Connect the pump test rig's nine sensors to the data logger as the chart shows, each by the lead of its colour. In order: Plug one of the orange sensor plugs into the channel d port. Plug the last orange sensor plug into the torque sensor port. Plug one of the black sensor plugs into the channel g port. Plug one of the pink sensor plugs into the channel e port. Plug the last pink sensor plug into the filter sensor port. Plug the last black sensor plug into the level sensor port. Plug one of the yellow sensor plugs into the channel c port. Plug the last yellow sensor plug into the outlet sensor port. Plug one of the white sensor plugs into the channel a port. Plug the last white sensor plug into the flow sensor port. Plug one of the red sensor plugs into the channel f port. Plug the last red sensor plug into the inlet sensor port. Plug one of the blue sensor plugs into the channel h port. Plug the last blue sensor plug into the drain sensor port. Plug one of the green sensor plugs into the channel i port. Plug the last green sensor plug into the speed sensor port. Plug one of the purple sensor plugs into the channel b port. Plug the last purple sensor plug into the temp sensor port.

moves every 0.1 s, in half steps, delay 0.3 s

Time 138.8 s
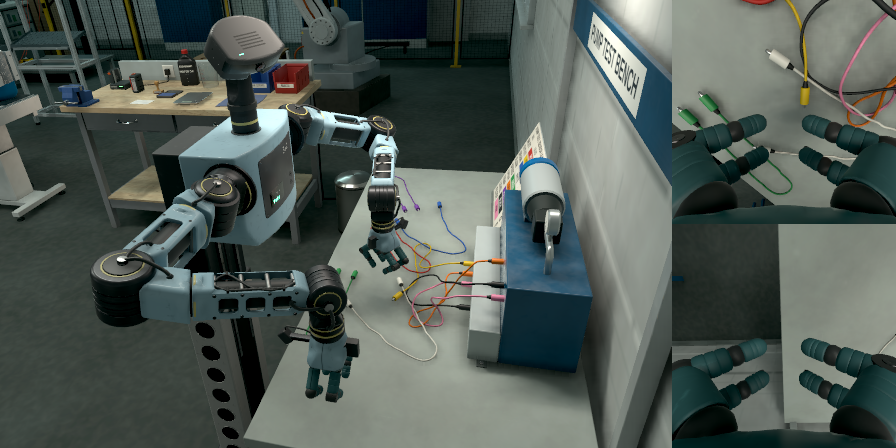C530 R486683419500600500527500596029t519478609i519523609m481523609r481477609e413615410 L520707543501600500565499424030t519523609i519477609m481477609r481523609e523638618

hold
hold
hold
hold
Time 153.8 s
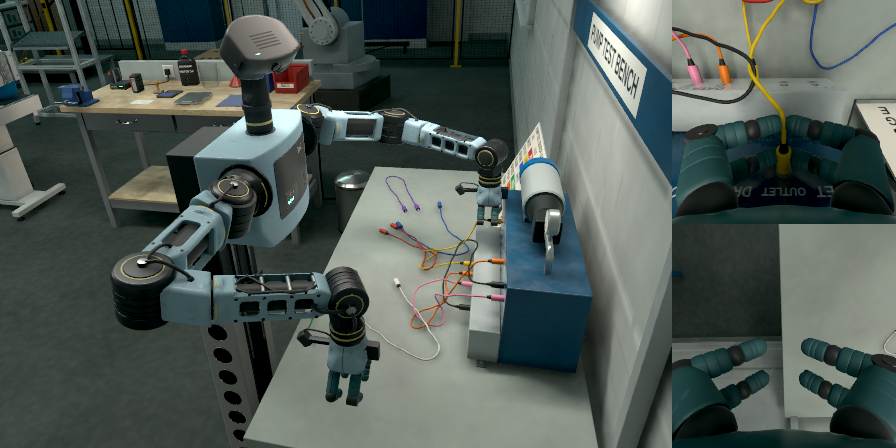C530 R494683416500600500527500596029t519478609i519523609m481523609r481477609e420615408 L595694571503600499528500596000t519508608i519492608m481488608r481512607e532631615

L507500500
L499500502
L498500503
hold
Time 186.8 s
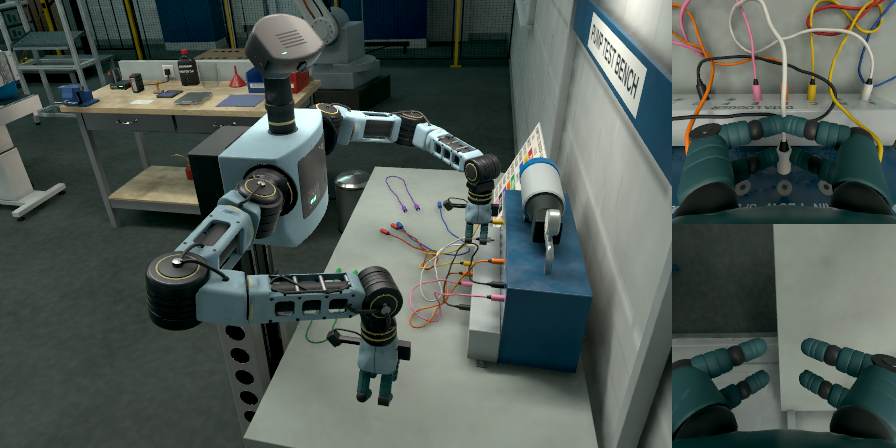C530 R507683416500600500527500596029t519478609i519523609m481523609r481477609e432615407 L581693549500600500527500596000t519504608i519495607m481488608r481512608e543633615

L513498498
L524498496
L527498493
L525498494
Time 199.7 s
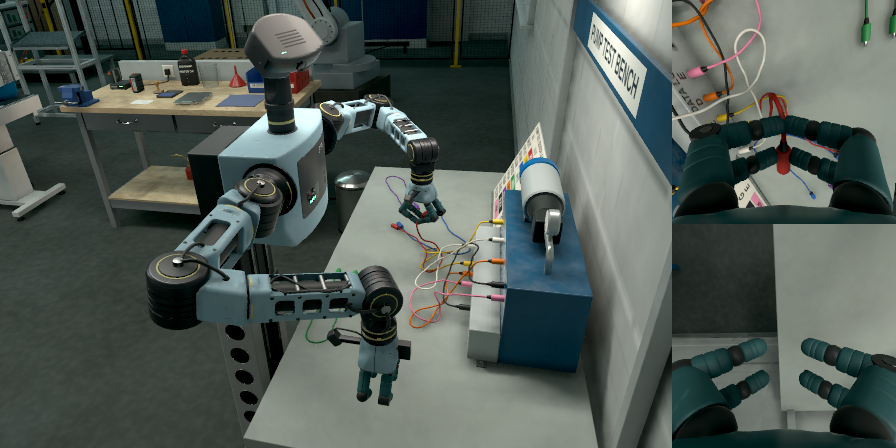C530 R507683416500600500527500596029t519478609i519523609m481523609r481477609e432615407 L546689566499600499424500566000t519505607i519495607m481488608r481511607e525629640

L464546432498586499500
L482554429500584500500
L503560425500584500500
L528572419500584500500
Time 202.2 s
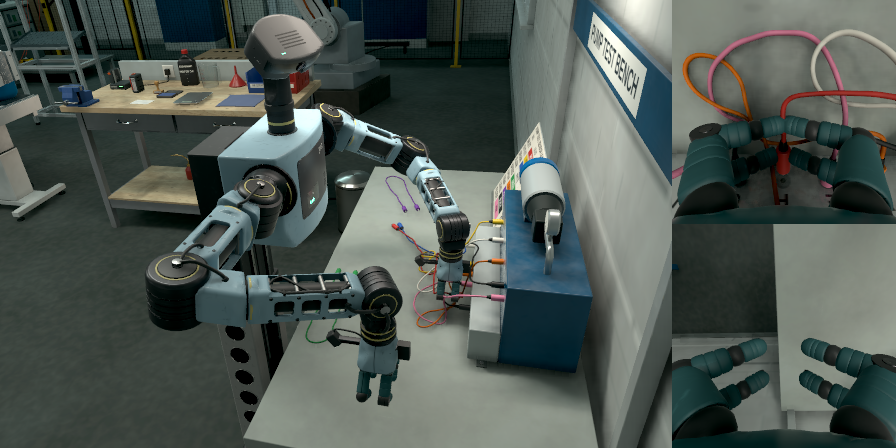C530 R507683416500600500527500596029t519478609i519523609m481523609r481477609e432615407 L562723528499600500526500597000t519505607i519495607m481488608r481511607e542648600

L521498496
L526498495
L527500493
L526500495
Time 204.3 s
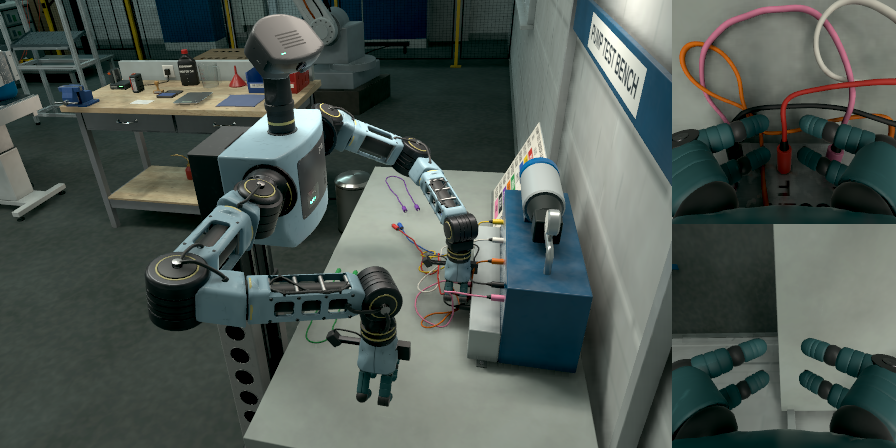C530 R507683416500600500527500596029t519478609i519523609m481523609r481477609e432615407 L566723527500600500526500596031t519523609i519476609m481477609r481523609e543648598

L473444510
L442420519500494500500m500499501e505470538
L413408529500486500500i500501500m500501500
L390408551502466501500m500502500
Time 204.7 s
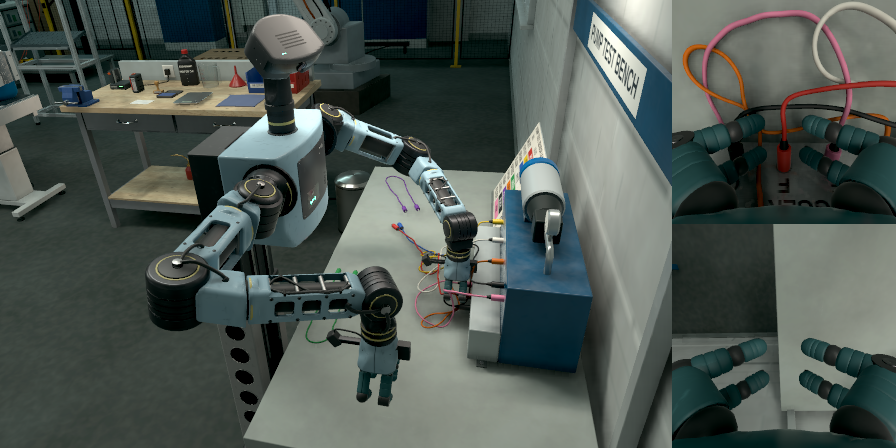C530 R507683416500600500527500596029t519478609i519523609m481523609r481477609e432615407 L564719528500600500526500597030t519523609i519476609m481475609r481523609e543647600

L389414571501446503500
L410424595501430503500
L437432612501420503500m500501500
L467440618502416504500
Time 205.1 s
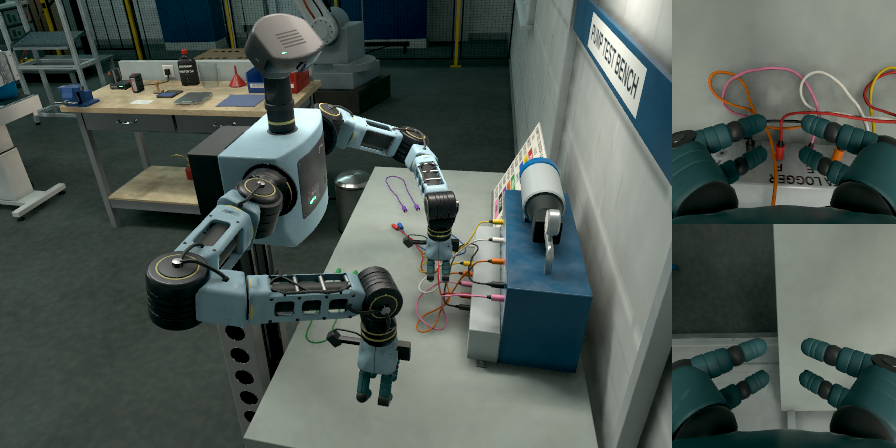C530 R507683416500600500527500596029t519478609i519523609m481523609r481477609e432615407 L549704534501600499511501599029t519522609i519477609m481476609r481523609e542642610

L487448618502414504500
L506454614502414504500
L520458610502414504500
L531466612501414503500
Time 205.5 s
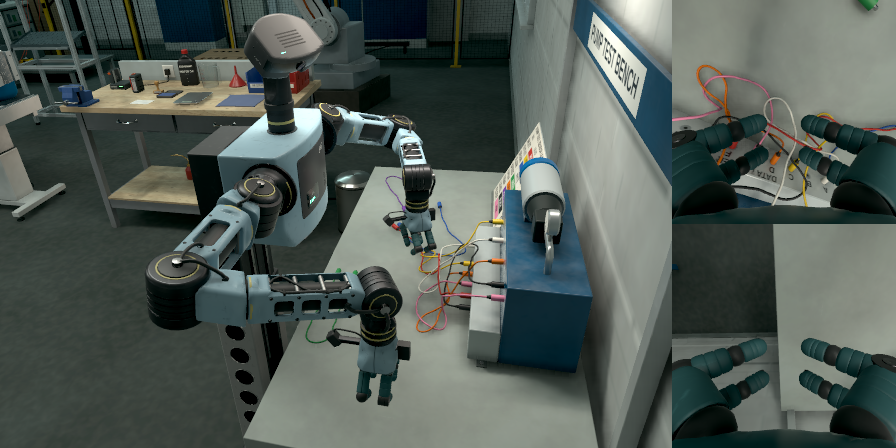C530 R507683416500600500527500596029t519478609i519523609m481523609r481477609e432615407 L541694551501600499466501594029t519522609i519477609m481477609r481523609e534637628

L536474615502416501500
L532486625502416501500
L525498629502416501500
L510512634500414500500
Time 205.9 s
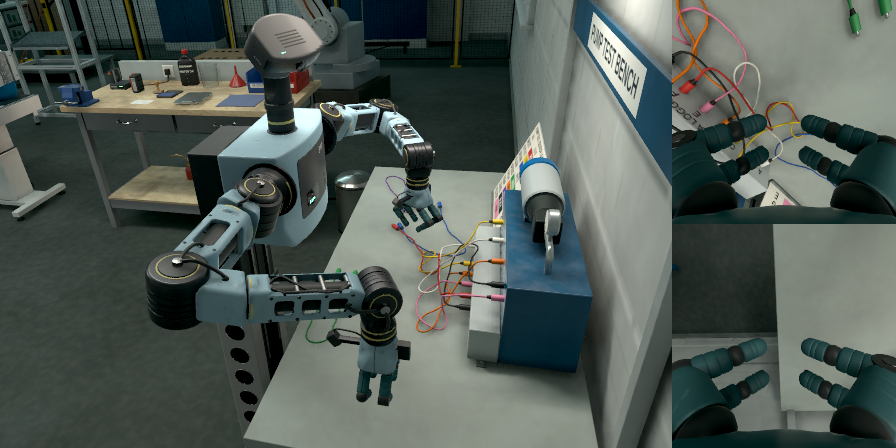C530 R507683416500600500527500596029t519478609i519523609m481523609r481477609e432615407 L546688569500600499426500567029t519522609i519477609m481477609r481523609e522628642

L495526637500414500500
L479538636500416500500e393434534
L466546634502416501500e397440524
L457556633502416501500
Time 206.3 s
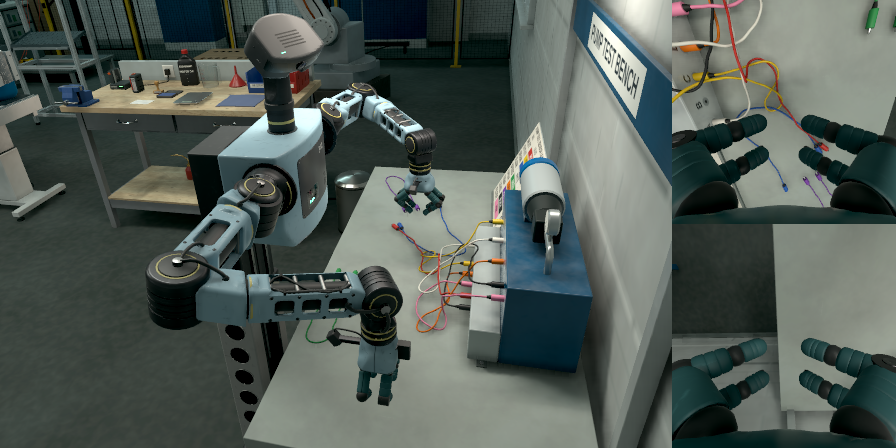C530 R507683416500600500527500596029t519478609i519523609m481523609r481477609e432615407 L548689591500600499403500525029t519522609i519477609m481477609r481523609e505617652

L455566634502418501500
L463584627501426498500
L473596615501438498500
L486598582501458498500
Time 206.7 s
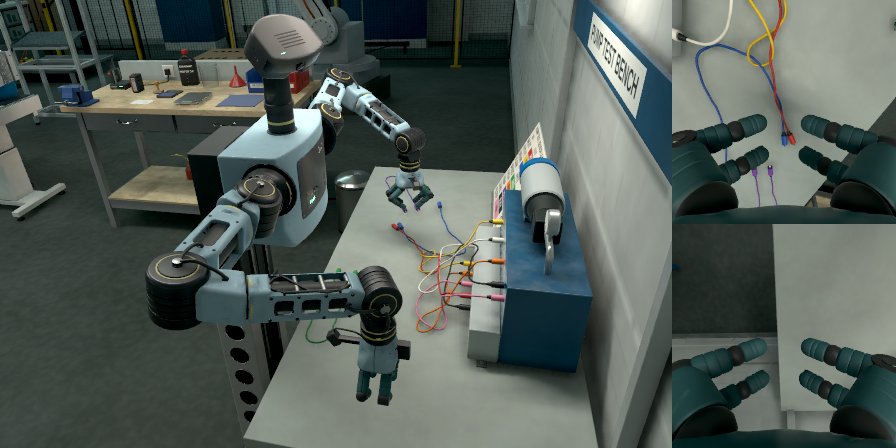C530 R507683416500600500527500596029t519478609i519523609m481523609r481477609e432615407 L542698612499600499403499477029t519522609i519477609m481477609r481523609e489608655

L493586550
L497558521
hold
hold
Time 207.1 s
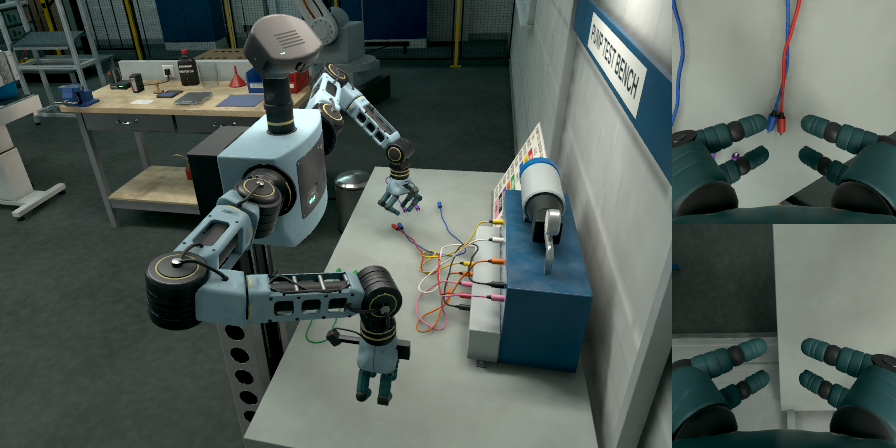C530 R507683416500600500527500596029t519478609i519523609m481523609r481477609e432615407 L539712627500600499413500451029t519522609i519477609m481477609r481523609e487606655

hold
hold
L498500499
hold
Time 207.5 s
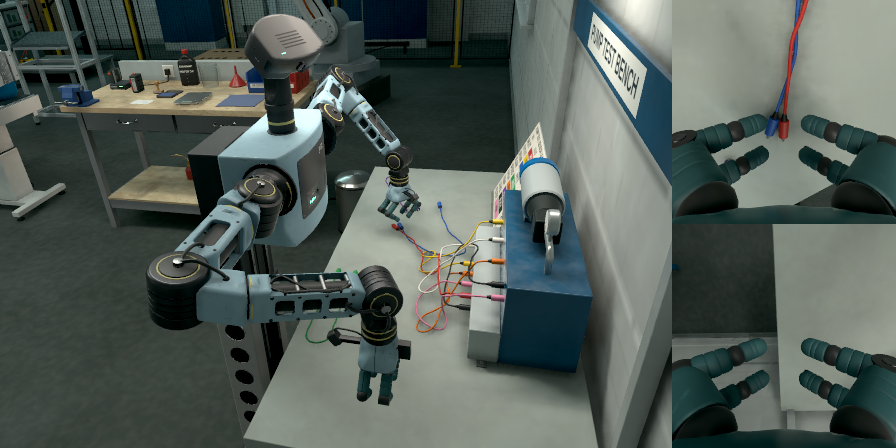C530 R507683416500600500527500596029t519478609i519523609m481523609r481477609e432615407 L539717629500600499413500450029t519522609i519477609m481477609r481523609e490609655

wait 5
L498500499
hold
hold
hold
L488508521500502500500t500499500i500503499m500503499r500497499
L477520542500504500500t500494496i500510494m500511494r500489494
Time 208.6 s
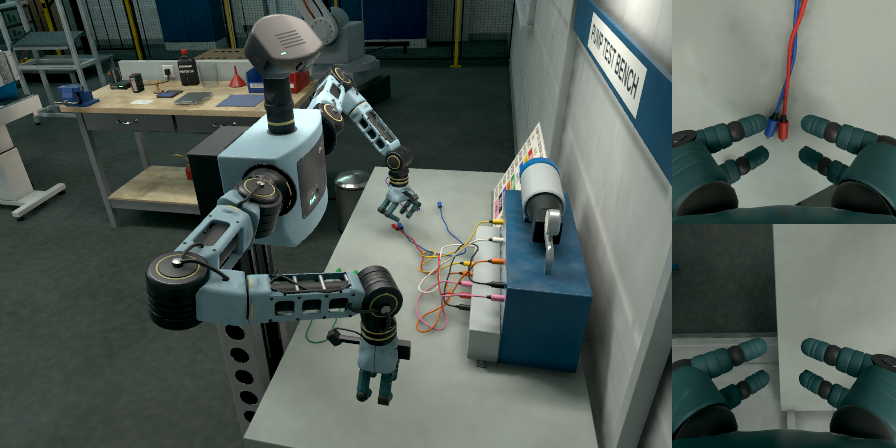C530 R507683416500600500527500596029t519478609i519523609m481523609r481477609e432615407 L539717628500600499413500450029t519522609i519477609m481477609r481523609e491609655

L467542562500506500500t500497499i500505498m500505498r500495498
L464558567500506500500t500492496i500512493m500512493r500489493
L472564551t500499501i500502501m500501501r500499501
L485560526t500501502i500496503m500496503r500504503
L501540494i500493505
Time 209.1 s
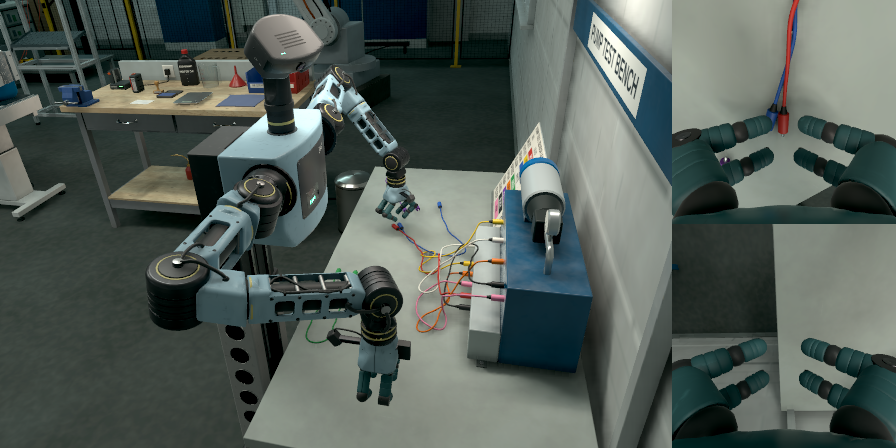C530 R507683416500600500527500596029t519478609i519523609m481523609r481477609e432615407 L535722635500600499412500452019t519519607i519484606m481484606r481516606e490608655

L512520472m500495503r500505503
L521510457i500493506
L527504451r500501501
L525500450i500497503
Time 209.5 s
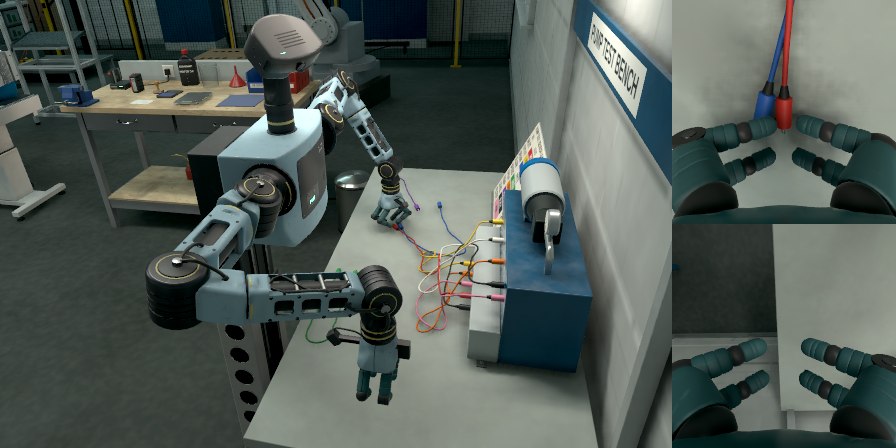C530 R507683416500600500527500596029t519478609i519523609m481523609r481477609e432615407 L533730639500600499412500453016t519518609i519486605m481482608r481518608e494612655

L523500451
L516502465
L510504480
hold
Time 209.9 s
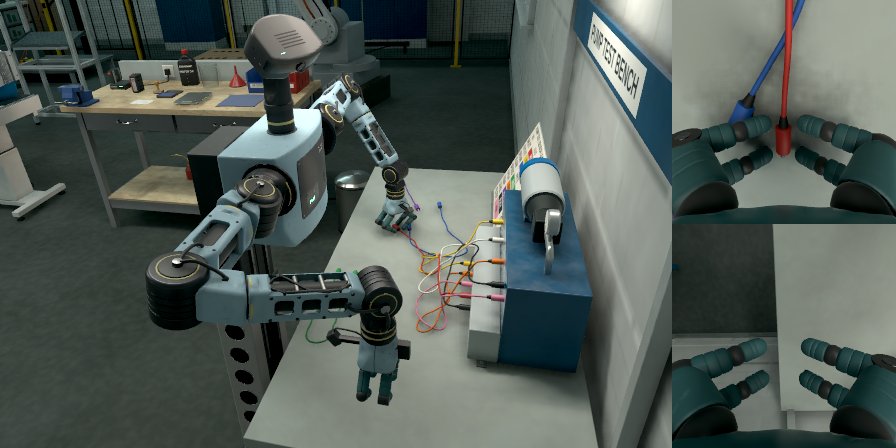C530 R507683416500600500527500596029t519478609i519523609m481523609r481477609e432615407 L537731631501600499412500453021t519519609i519481609m481481609r481519609e497615654

hold
L498502499
hold
hold
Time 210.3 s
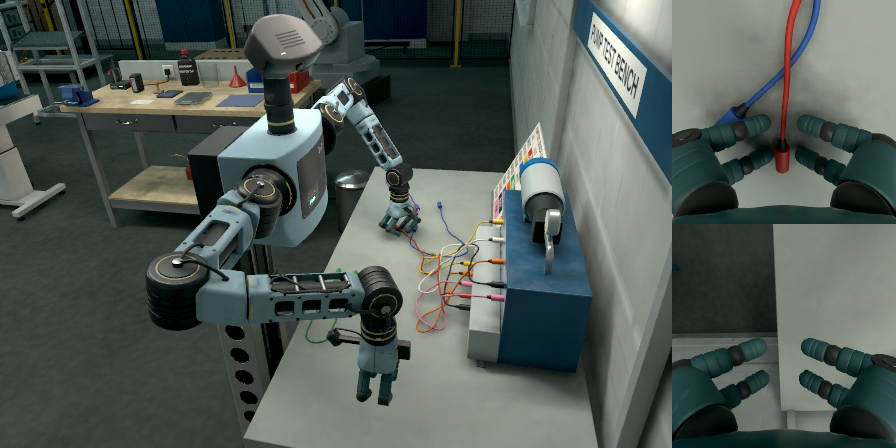C530 R507683416500600500527500596029t519478609i519523609m481523609r481477609e432615407 L539731628500600499412500453022t519519609i519481609m481481609r481519609e499617654

Lt500495500i500505500m500505500r500495500
hold
Lt500495500i500505500
Lt500495500i500505500m500504500r500496500
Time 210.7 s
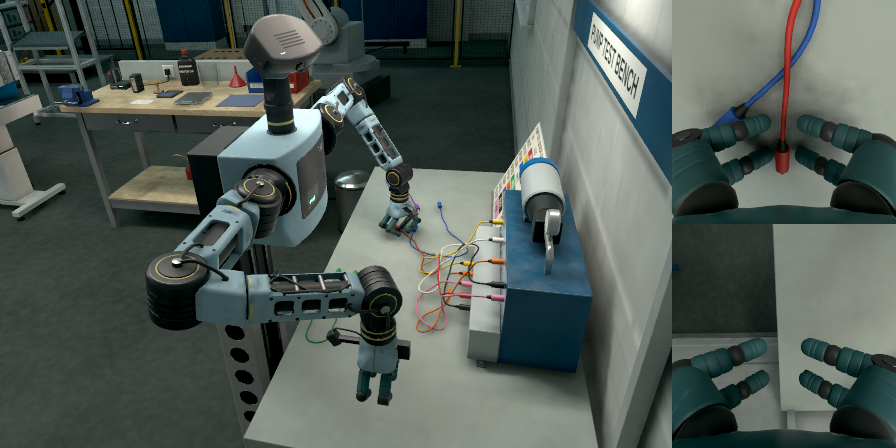C530 R507683416500600500527500596029t519478609i519523609m481523609r481477609e432615407 L539731628501600499412500453022t519519609i519481609m481481609r481519609e499617654

Lt500495500i500505500m500500501r500500501
Lt500495500i500505500
Lt500495500i500505500
Lt500495500i500505500
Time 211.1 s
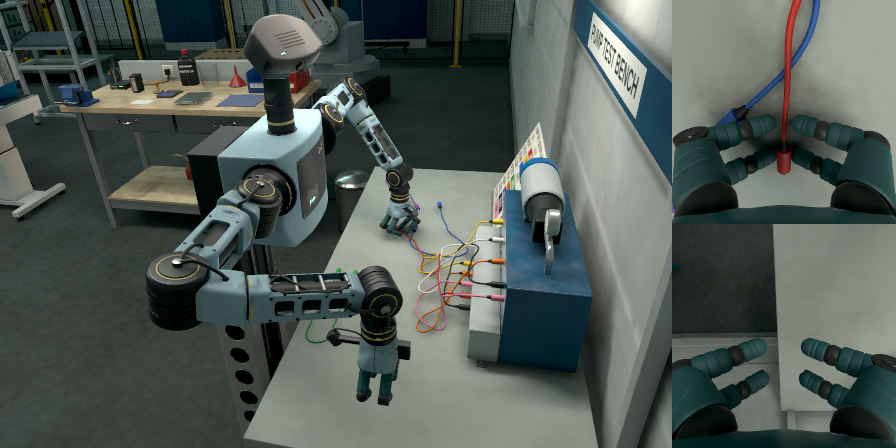C530 R507683416500600500527500596029t519478609i519523609m481523609r481477609e432615407 L539731628500600499412500453009t519512609i519487609m481486609r481514609e499617654

Lt500495500i500505500
Lt500497498i500504497m500504498r500496498
Lt500492493i500513490m500513491r500487491
Lt500487487i500520481m500520483r500480483
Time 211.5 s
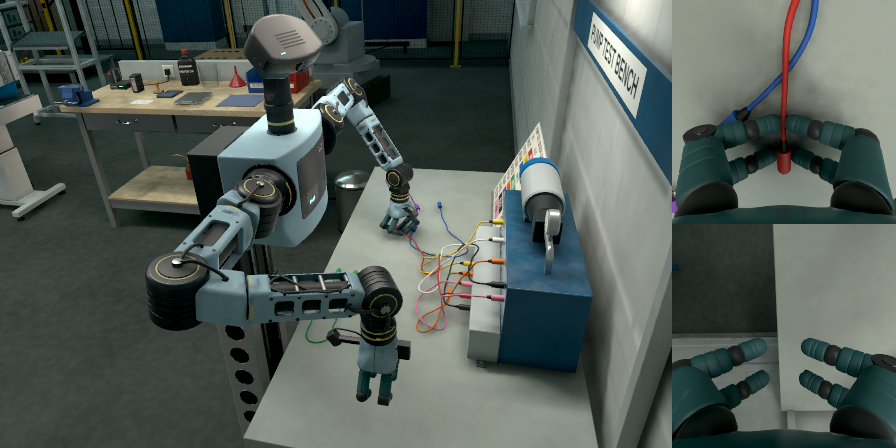C530 R507683416500600500527500596029t519478609i519523609m481523609r481477609e432615407 L539731628500600499412500453001t519508610i519490610m481485609r481515609e499617654

L499490502t500486486i500521479m500521481r500479481
L498466499t500486487i500520480r500480482
L502430489i500520481m500519482
L504390474e449460507
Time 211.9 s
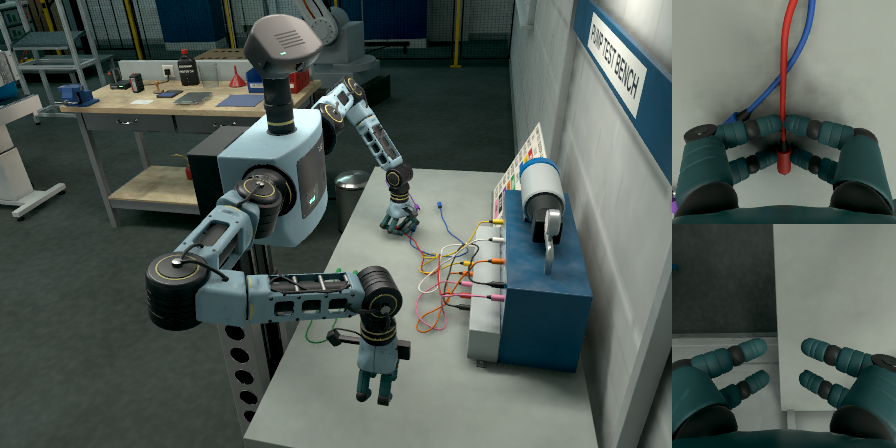C530 R507683416500600500527500596029t519478609i519523609m481523609r481477609e432615407 L539731628500600499412500453000t519507609i519492608m481488608r481512608e499617654

L505372461i500519482
L507372453t500488490i500517484
L506402459
L504442474
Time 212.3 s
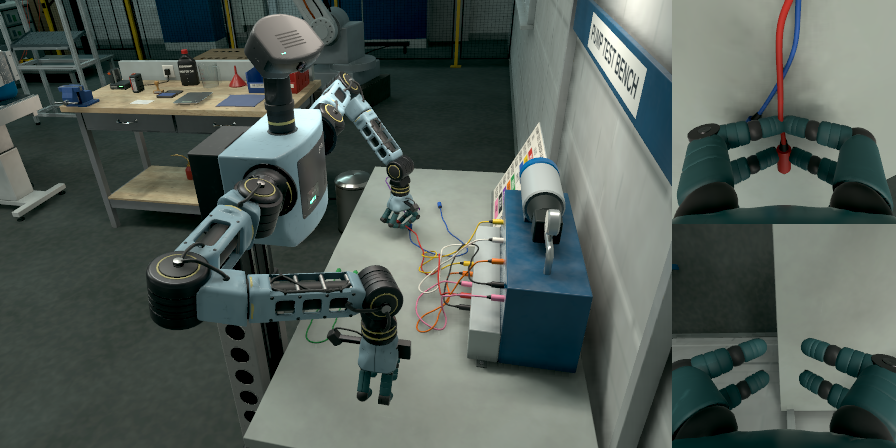C530 R507683416500600500527500596029t519478609i519523609m481523609r481477609e432615407 L540719625501600499412500453000t519505607i519494607m481488608r481512608e491610655

hold
hold
L497498501
L497498501
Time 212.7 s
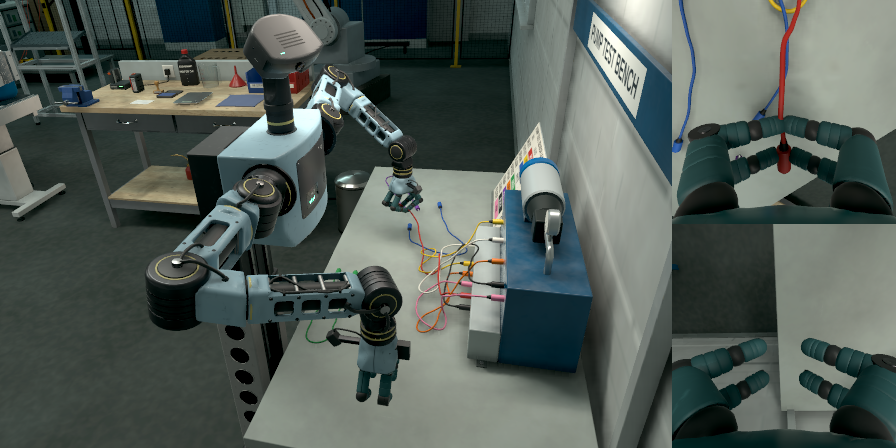C530 R507683416500600500527500596029t519478609i519523609m481523609r481477609e432615407 L541704619501600500412500453000t519505607i519494607m481488608r481512608e487607655

hold
hold
hold
hold
hold
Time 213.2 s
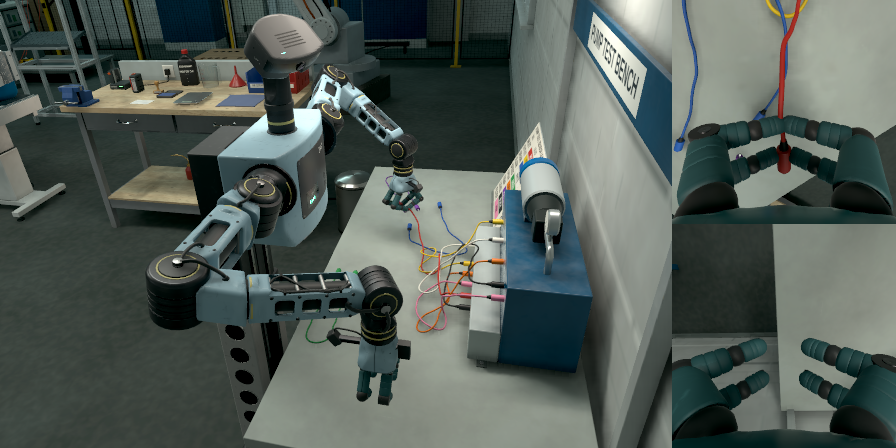C530 R507683416500600500527500596029t519478609i519523609m481523609r481477609e432615407 L541704619500600499412500453000t519505607i519494607m481488608r481512608e487607655

hold
hold
hold
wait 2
L506488490500516500500
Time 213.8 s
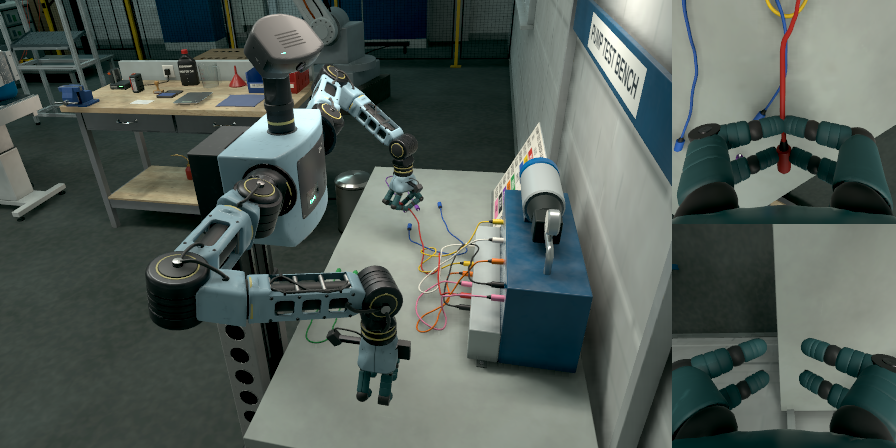C530 R507683416500600500527500596029t519478609i519523609m481523609r481477609e432615407 L541704619500600499412500453000t519505607i519494607m481488608r481512608e487607655

L514476476500532500500
L523464462500554500500
L527458455500568500500
L527458455500578500500
L526458457500584500500
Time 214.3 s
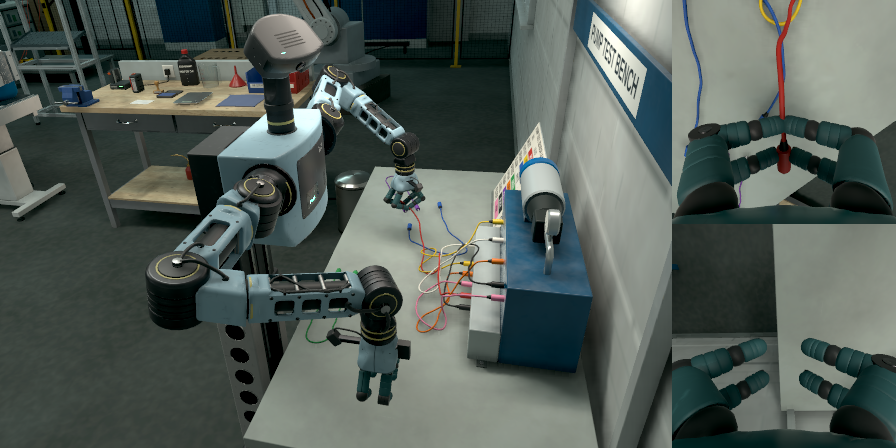C530 R507683416500600500527500596029t519478609i519523609m481523609r481477609e432615407 L543701616500600499406500466000t519505607i519494607m481488608r481512608e489608655

L525462459500586500500
L524464461498586499500
L523468465498584499500
L524472468498586499500
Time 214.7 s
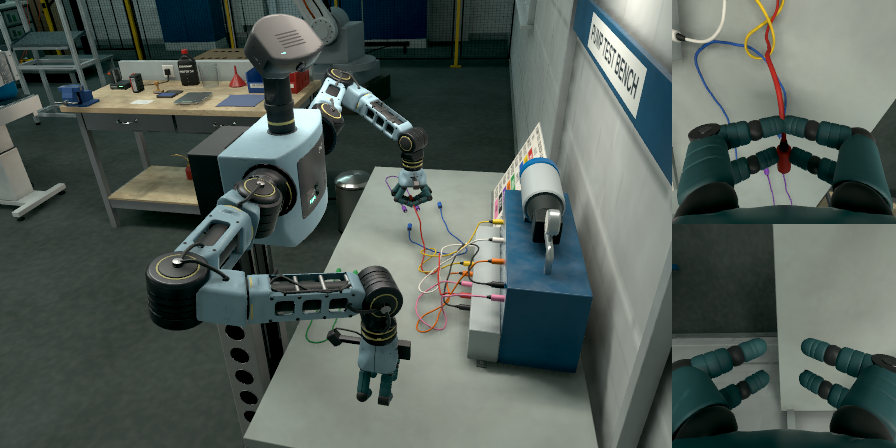C530 R507683416500600500527500596029t519478609i519523609m481523609r481477609e432615407 L548694609500600500401500512000t519505607i519495606m481488608r481512608e494611655

L526476469500586500500
L527478470500586500500
L530482469501586498500
L532486470501586498500
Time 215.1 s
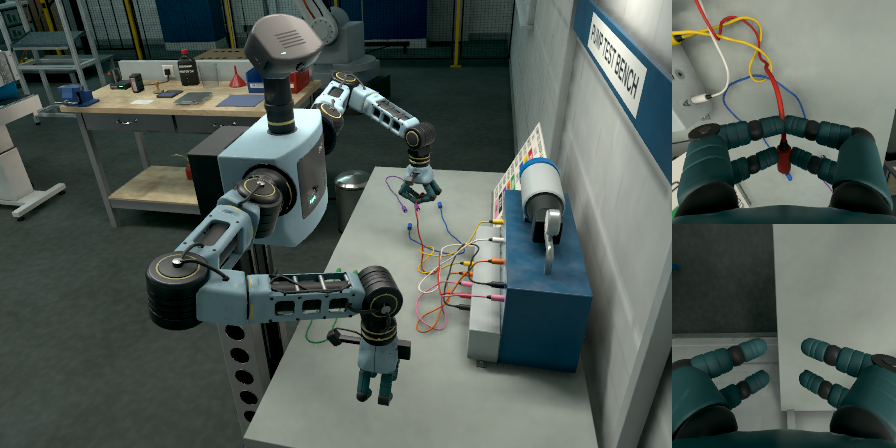C530 R507683416500600500527500596029t519478609i519523609m481523609r481477609e432615407 L552690603499600499418500557000t519505607i519495606m481488608r481512608e499613654

L536490471501584498500
L539496470500584500500
L546500470498584499500
L554506469498586499500
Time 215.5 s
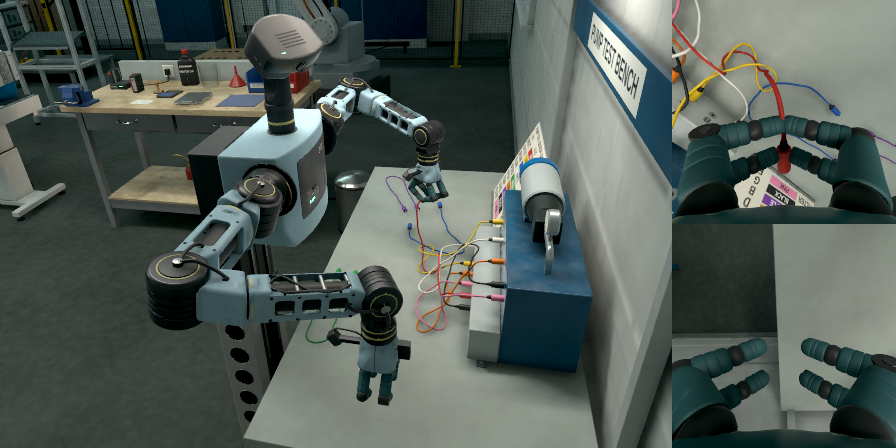C530 R507683416500600500527500596029t519478609i519523609m481523609r481477609e432615407 L557687599499600500449500586000t519505607i519495606m481488608r481512608e503616653

L562510470499586497500e560528466
L575514468499582497500
L597518463501560498500
L616522458501536498500
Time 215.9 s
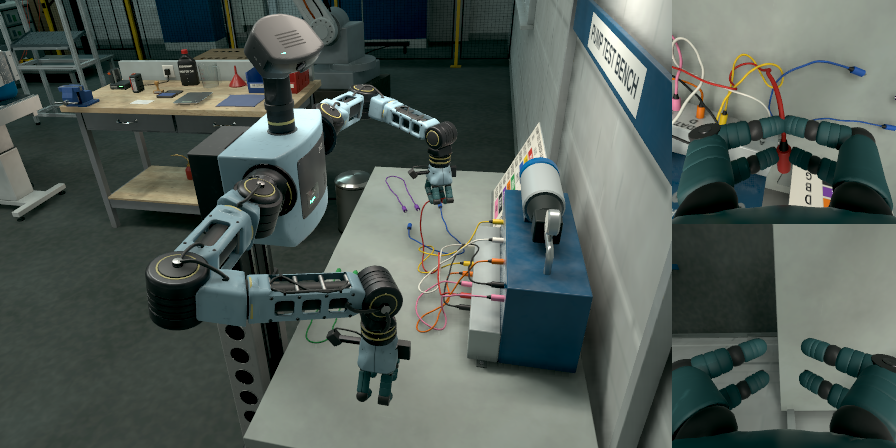C530 R507683416500600500527500596029t519478609i519523609m481523609r481477609e432615407 L566688593499600499501501600000t519505607i519495606m481488608r481512608e514623648

L611522459
L592518467
L556510480
hold
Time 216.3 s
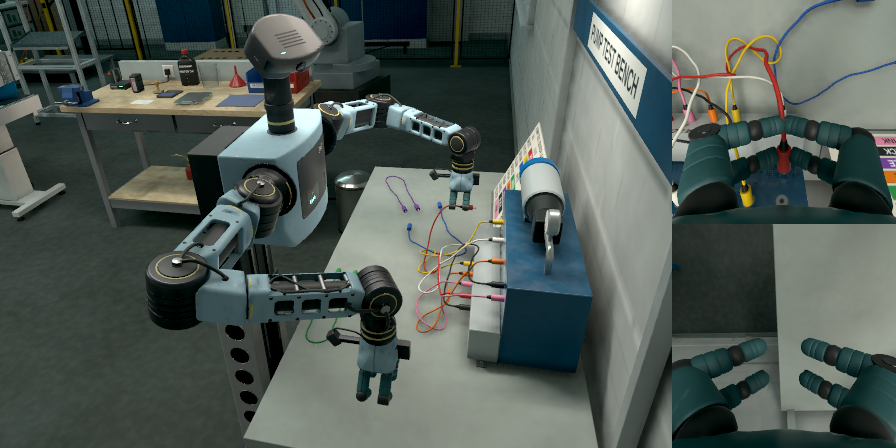C530 R507683416500600500527500596029t519478609i519523609m481523609r481477609e432615407 L584691587498600500529501596000t519505607i519495606m481488608r481512608e527629638

hold
L499500502
hold
hold
